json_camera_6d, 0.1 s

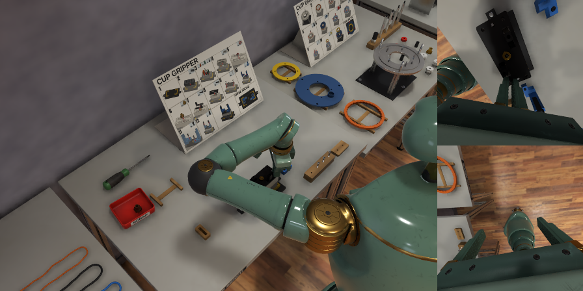R 759 -57 1293, 0 65 76, 82 43 -37, 110. L 189 85 1351, 0 65 76, -12 -76 64, 8. Base. Camera 1184, 0 -65 -76
{"right": {"position": [0.759, -0.057, 1.293], "rotation": [0.573, -0.625, 0.531, 0.820, 0.435, -0.372], "gripper": 0.110}, "left": {"position": [0.189, 0.085, 1.351], "rotation": [-0.992, 0.096, -0.079, -0.125, -0.758, 0.641], "gripper": 0.008}, "base": [0.000, 0.000, 0.000]}

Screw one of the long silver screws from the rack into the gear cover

{"right": {"position": [0.758, -0.058, 1.293], "rotation": [0.573, -0.624, 0.532, 0.820, 0.435, -0.373], "gripper": 0.110}, "left": {"position": [0.189, 0.085, 1.352], "rotation": [-0.944, -0.251, 0.215, 0.331, -0.721, 0.608], "gripper": 0.000}, "base": [0.000, 0.000, 0.000]}
